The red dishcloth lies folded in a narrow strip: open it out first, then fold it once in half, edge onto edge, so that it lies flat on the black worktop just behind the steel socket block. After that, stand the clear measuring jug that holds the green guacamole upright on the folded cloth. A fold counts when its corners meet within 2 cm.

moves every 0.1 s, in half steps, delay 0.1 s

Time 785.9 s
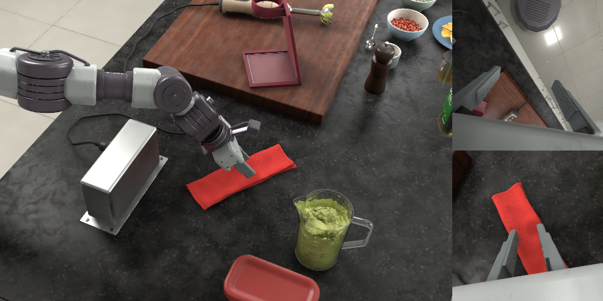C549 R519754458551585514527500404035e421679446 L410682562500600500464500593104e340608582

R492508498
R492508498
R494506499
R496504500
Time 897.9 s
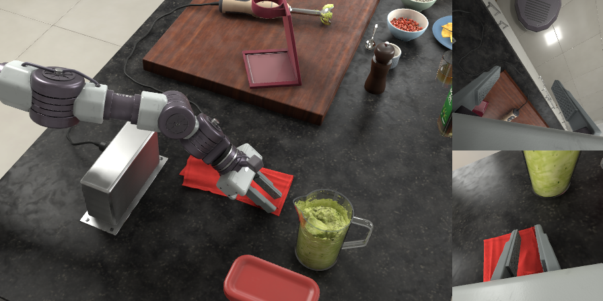C549 R535756434571565473462503407028e423692450 L410682562500600500464500593104e340608582

R480502464e496506491
R478500463501500506500
R480498464
R478492470501500506500
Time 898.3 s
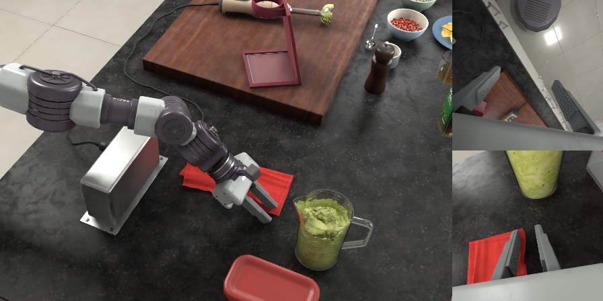C549 R532757426569567472462501408028e422692448 L409682561500600500464500593104e340608582

R473464495503498511500
R464434525506494518500
R446432556509488524500
R431454570510484530503
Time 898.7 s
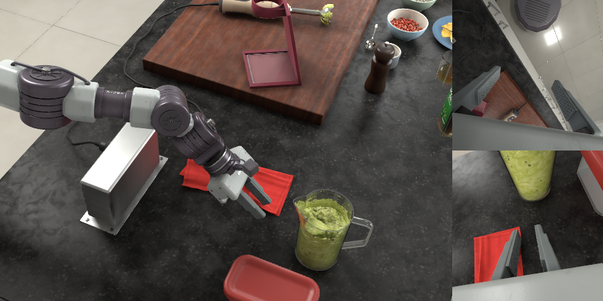C549 R527749427564573476464500407028e420686444 L410682562500600500464500593104e340608582

R425472580510484534500
R426482581508484536500
R430496584508486536500
R431508585507486537500
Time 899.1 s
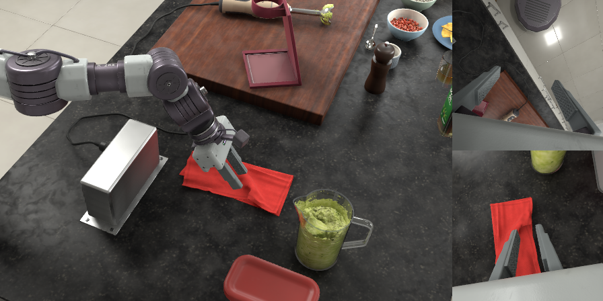C549 R513744442548587487475499403031e419677443 L409682562500600500464500593104e340608582

R431516585507488537500
R431518585507488537500
R431520582507488537500e529496593
R436518578507488537500e526496598
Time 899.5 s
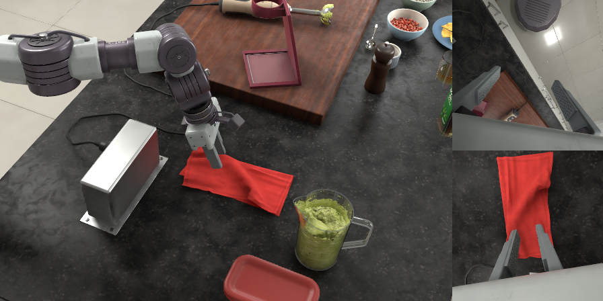C549 R501748458526596495484499401031e422674453 L410682562500600500464500593104e340608582

R457508551504492524500
R477502521
hold
hold
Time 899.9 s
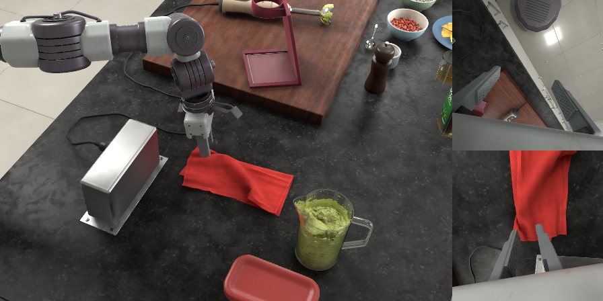C549 R495750467513599498488500401031e426673465 L410682562500600500464500593104e340608582

R493498500
hold
hold
R492498505
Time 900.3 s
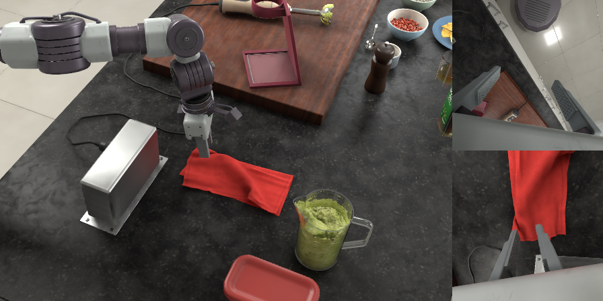C549 R495750466512599498488500401031e426673465 L410682562500600500464500593104e340608582

R492498505
hold
hold
hold
